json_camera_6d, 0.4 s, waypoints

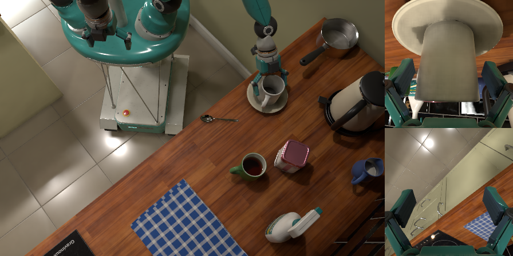R -238 -241 977, -1 32 95, 100 8 -2, 96. L 277 -136 1191, 20 78 59, 94 -33 12, 96. Camera 1139, 1 -32 -95
{"right": {"position": [-0.238, -0.241, 0.977], "rotation": [0.080, -0.943, 0.322, 0.997, 0.078, -0.019], "gripper": 0.096}, "left": {"position": [0.277, -0.136, 1.191], "rotation": [-0.287, -0.527, 0.800, 0.936, -0.330, 0.119], "gripper": 0.096}}

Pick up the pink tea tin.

{"right": {"position": [-0.238, -0.242, 0.977], "rotation": [0.080, -0.943, 0.322, 0.997, 0.078, -0.019], "gripper": 0.096}, "left": {"position": [0.266, -0.179, 1.137], "rotation": [-0.296, -0.558, 0.775, 0.937, -0.328, 0.121], "gripper": 0.096}}
